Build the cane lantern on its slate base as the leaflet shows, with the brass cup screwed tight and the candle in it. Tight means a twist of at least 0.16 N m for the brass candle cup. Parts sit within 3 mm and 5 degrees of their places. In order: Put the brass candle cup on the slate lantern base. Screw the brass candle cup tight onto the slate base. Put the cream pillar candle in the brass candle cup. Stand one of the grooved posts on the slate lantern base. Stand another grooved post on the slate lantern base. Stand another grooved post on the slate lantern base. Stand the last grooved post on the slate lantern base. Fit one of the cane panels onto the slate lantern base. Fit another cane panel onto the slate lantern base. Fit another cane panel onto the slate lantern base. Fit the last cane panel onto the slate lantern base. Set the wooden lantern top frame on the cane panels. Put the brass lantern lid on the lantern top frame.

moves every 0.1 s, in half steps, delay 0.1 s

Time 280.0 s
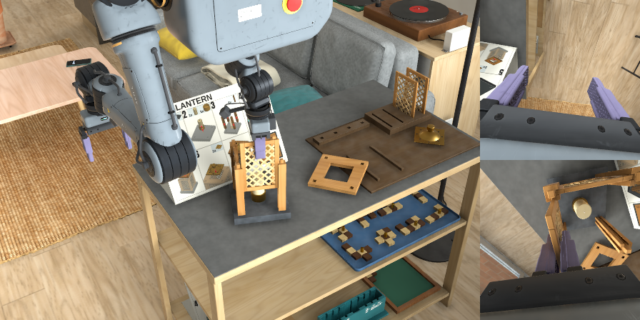C536 R504727568499600498488502599010e530629635 L404709555499600501411499454094e457662481

R500510500e515512496
R500510500
R501512502
R501512502
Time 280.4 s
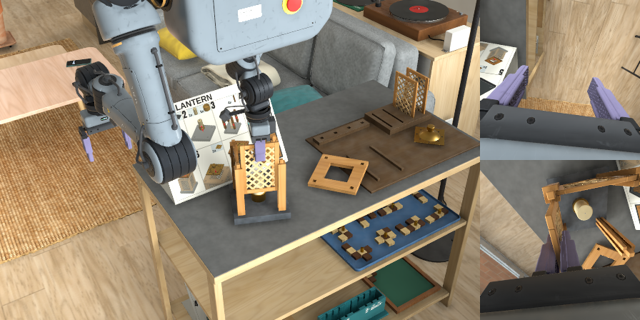C536 R504729568499600498488502599010e533632634 L404709555499600501411499454094e457662481

R500510500
R500510500
R500512500
R502512499
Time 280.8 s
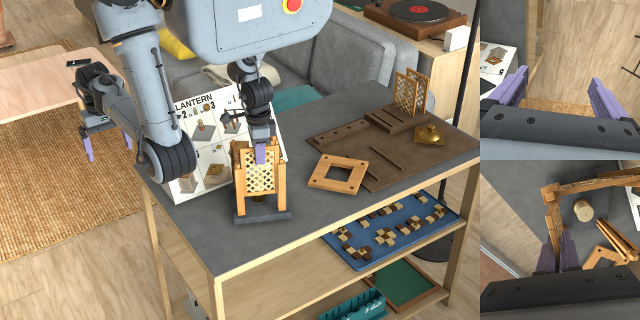C536 R504731568499600498488502599010e534633633 L404709555499600501411499454094e457662481

R500510500e509508495
R500510500
R500510500e514510495
R500510500
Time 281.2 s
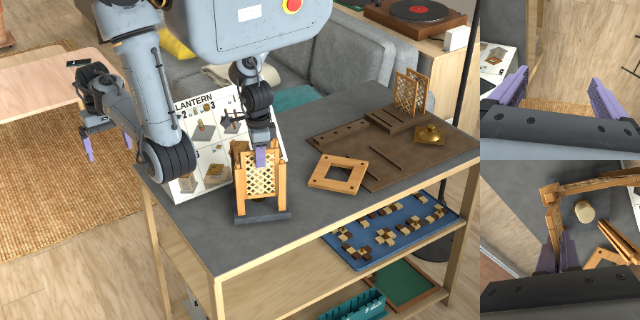C536 R504734568499600498488502599010e535634633 L404709555499600501411499454094e457662481

R500512500e514510495
R498512501
R500510500e511508494
R500510500
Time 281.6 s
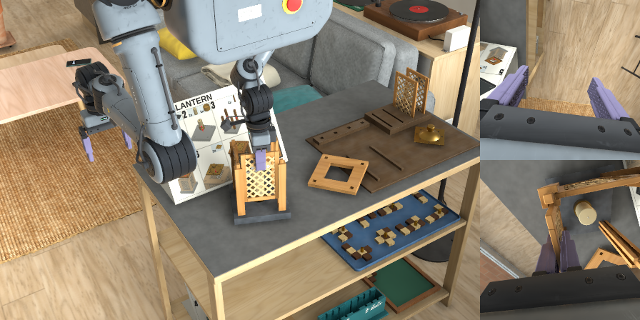C536 R504737568499600498488502599010e538637631 L404709555499600501411499454094e457662481

R502512499
R500512500
R500510500
R500510500
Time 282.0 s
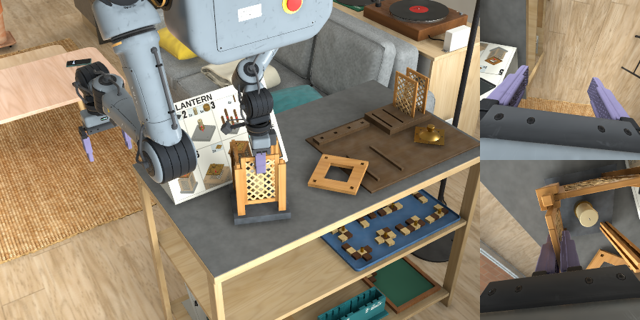C536 R504739568499600498488502599010e538638630 L404709555499600501411499454094e457662481

R500510500
R500510500
R500512500
R500512500
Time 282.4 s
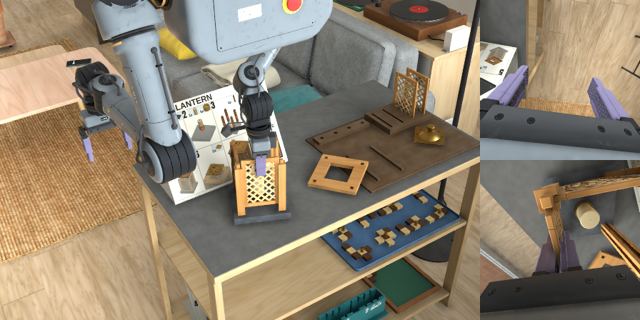C536 R504741568499600498488502599010e538638630 L404709555499600501411499454094e457662481

R500510500
R500510500e509508495
R500510500
R500510500e514510495
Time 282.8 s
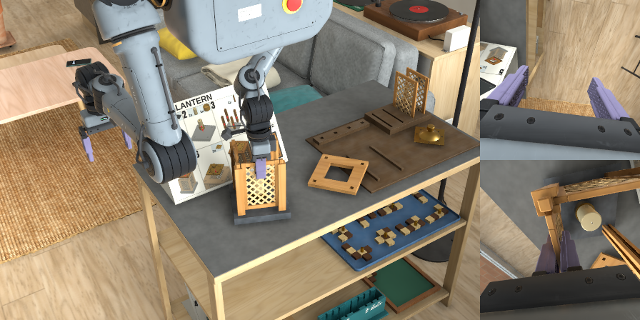C536 R504744568499600498488502599010e539640629 L404709555499600501411499454094e457662481

R498510501
R501508502e511506494
R500506500
R500506500
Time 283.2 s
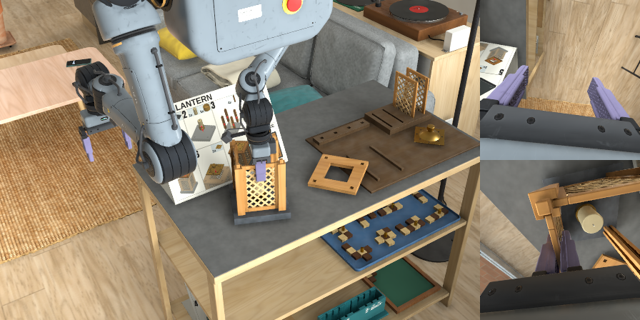C536 R504746568499600498488502599010e541641627 L404709555499600501411499454094e457662481

R500506500
R500500500
hold
hold
